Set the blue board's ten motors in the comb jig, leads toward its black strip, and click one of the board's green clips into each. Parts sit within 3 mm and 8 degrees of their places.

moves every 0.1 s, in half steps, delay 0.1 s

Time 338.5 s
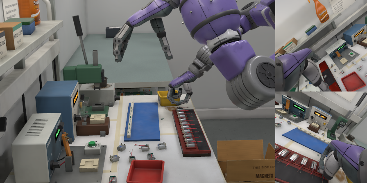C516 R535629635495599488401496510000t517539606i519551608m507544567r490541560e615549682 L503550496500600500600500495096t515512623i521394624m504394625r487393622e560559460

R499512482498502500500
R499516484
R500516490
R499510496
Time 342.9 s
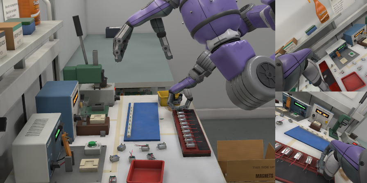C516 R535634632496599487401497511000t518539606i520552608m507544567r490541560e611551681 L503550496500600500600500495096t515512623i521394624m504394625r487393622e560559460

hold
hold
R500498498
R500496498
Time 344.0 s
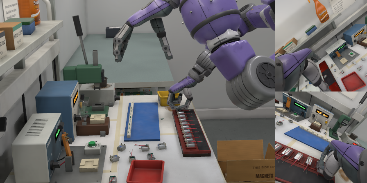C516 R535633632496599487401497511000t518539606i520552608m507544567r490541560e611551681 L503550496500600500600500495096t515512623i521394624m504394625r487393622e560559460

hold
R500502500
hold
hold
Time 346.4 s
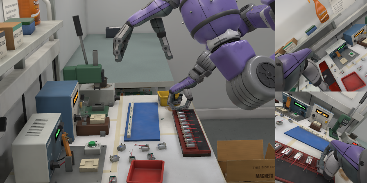C516 R535634632496599488401497511000t518539606i520552608m507544567r490541560e611551681 L503550496500600500600500495096t515512623i521394624m504394625r487393622e560559460

R502498498
R502496498
R498498500
hold
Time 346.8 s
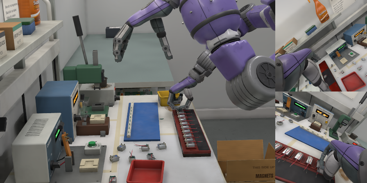C516 R535633632496599487401497511000t518539606i520552608m507544567r490541560e612551681 L503550496500600500600500495096t515512623i521394624m504394625r487393622e560559460

R498502502
R500504502
hold
hold
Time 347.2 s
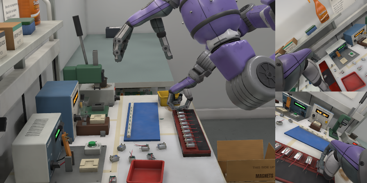C516 R535634632496599487401497511000t518539606i520552608m507544567r490541560e612551681 L503550496500600500600500495096t515512623i521394624m504394625r487393622e560559460

R500502498
R499502496
hold
hold
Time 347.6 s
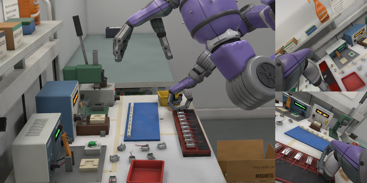C516 R535634632496599487401497511000t518539606i520552608m507544567r490541560e611552681 L503550496500600500600500495096t515512623i521394624m504394625r487393622e560559460

hold
R500498500
R500496500
R498496502
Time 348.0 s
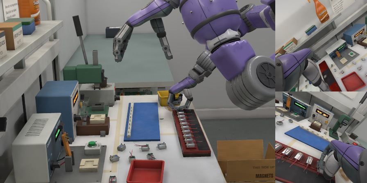C516 R535633632496599487401497511000t518539606i520552608m507544567r490541560e611551681 L503550496500600500600500495096t515512623i521394624m504394625r487393622e560559460

R497500505
hold
R498504500
hold
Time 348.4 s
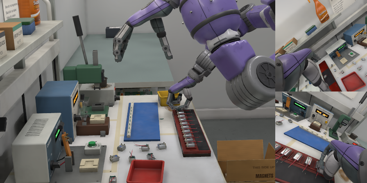C516 R535633632496599487401497511000t518539606i520552608m507544567r490541560e611551681 L503550496500600500600500495096t515512623i521394624m504394625r487393622e560559460

R500502500
hold
hold
R500502498
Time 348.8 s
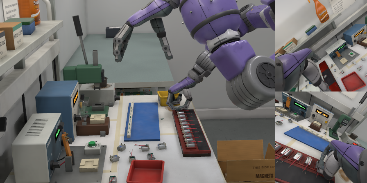C516 R535634632496599487401497511000t518539606i520552608m507544567r490541560e611552681 L503550496500600500600500495096t515512623i521394624m504394625r487393622e560559460

hold
hold
R500502498
hold
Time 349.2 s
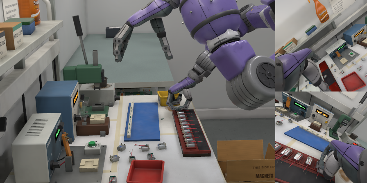C516 R535634632496599487401497511000t518539606i520552608m507544567r490541560e611552681 L503550496500600500600500495096t515512623i521394624m504394625r487393622e560559460

hold
R500498500
R502496500
R502496502
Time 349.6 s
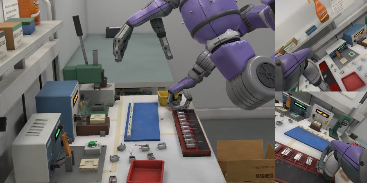C516 R535633632496599487401497511000t518539606i520552608m507544567r490541560e611552681 L503550496500600500600500495096t515512623i521394624m504394625r487393622e560559460

R505498503
R505500503
hold
hold
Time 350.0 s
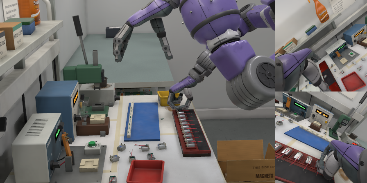C516 R536633632496599487401497511000t518539606i520552608m507544567r490541560e612551681 L503550496500600500600500495096t515512623i521394624m504394625r487393622e560559460

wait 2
R500500502
hold
R502502502
R502504500
hold
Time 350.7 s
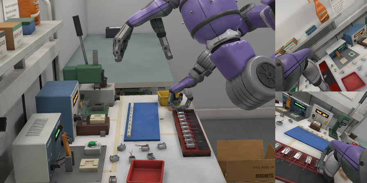C516 R536633633496599487401497511000t518539606i520552608m507544567r490541560e612551681 L503550496500600500600500495096t515512623i521394624m504394625r487393622e560559460

hold
hold
hold
R500502498
hold
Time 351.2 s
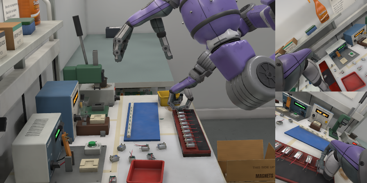C516 R536633633496599487401497511000t518539606i520552608m507544567r490541560e612551681 L503550496500600500600500495096t515512623i521394624m504394625r487393622e560559460

R500502498
R500502498
hold
hold
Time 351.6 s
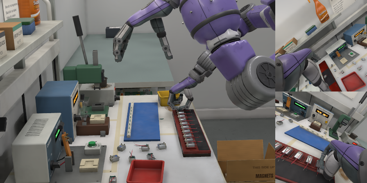C516 R536634632496599487401497511000t518539606i520552608m507544567r490541560e612551681 L503550496500600500600500495096t515512623i521394624m504394625r487393622e560559460

hold
hold
R502502498
hold
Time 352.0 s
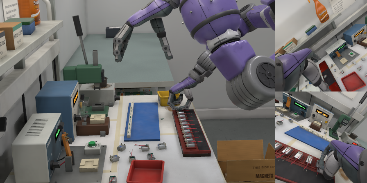C516 R536634632496599487401497511000t518539606i520552608m507544567r490541560e612551681 L503550496500600500600500495096t515512623i521394624m504394625r487393622e560559460

hold
R500502498
hold
hold
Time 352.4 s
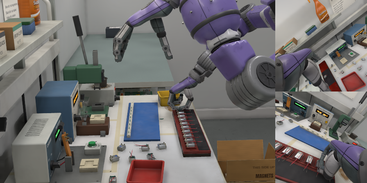C516 R536634632496599487401497511000t518539606i520552608m507544567r490541560e612551681 L503550496500600500600500495096t515512623i521394624m504394625r487393622e560559460

hold
R500498498
R500496500
R498498502
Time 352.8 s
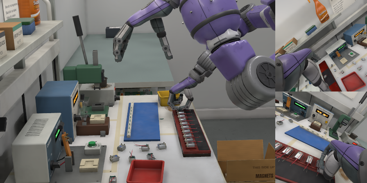C516 R536633632496599487401497511000t518539606i520552608m507544567r490541560e612551681 L503550496500600500600500495096t515512623i521394624m504394625r487393622e560559460

R499500506
R499502504
R498504502
hold
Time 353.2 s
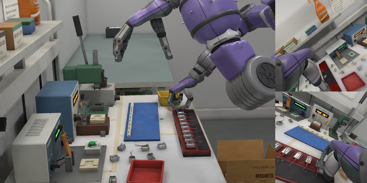C516 R536633633496599487401497511000t518539606i520552608m507544567r490541560e612551681 L503550496500600500600500495096t515512623i521394624m504394625r487393622e560559460

hold
R502502498
hold
hold
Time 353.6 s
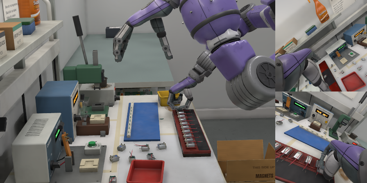C516 R536634633496599487401497511000t518539606i520552608m507544567r490541560e612551681 L503550496500600500600500495096t515512623i521394624m504394625r487393622e560559460

R500502498
hold
hold
R502502498
